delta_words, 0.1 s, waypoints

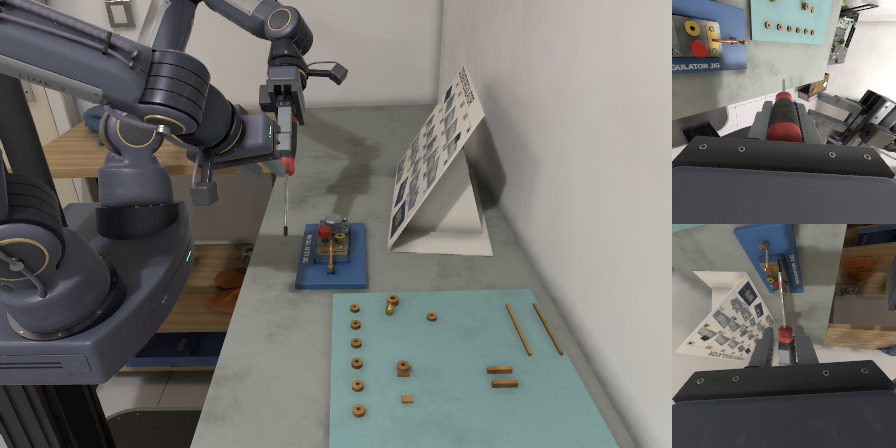R -110 276 689, 30 68 67, -95 21 22, 26. L -91 278 777, -2 70 -71, -2 -71 -70, 29. Base. Camera 1350, -2 47 88, 100 4 0

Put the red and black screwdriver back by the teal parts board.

R right 11 down 25 away 24 tipaway 0 L away 1 tipaway 0 close 28 B500500500
